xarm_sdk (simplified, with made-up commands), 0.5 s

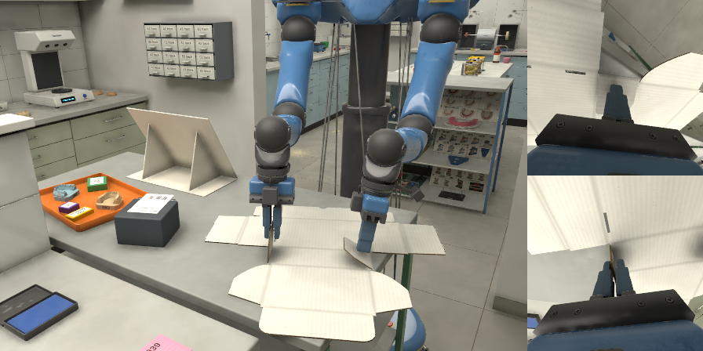R 710 -139 55, 10 1 -99, -14 99 0, 11. L 686 62 34, 13 -13 -98, 98 15 11, 0. Base. Camera 1576 103 526, -90 -27 -35, -28 96 -2
right.set_servo_cartesian([710.1, -138.6, 55.4, -179.9, 5.9, -171.9])
right.set_gripper_position(95)
left.set_servo_cartesian([686.1, 62.2, 34.3, 173.8, 8.5, 97.5])
left.set_gripper_position(0)
base.move(0.0, 0.0, 0.0)

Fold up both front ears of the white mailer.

right.set_servo_cartesian([710.0, -139.2, 63.3, -180.0, 5.9, -171.9])
right.set_gripper_position(439)
left.set_servo_cartesian([680.5, 109.3, 61.3, 173.8, 8.8, 97.7])
left.set_gripper_position(11)
base.move(0.0, -0.1, 0.0)
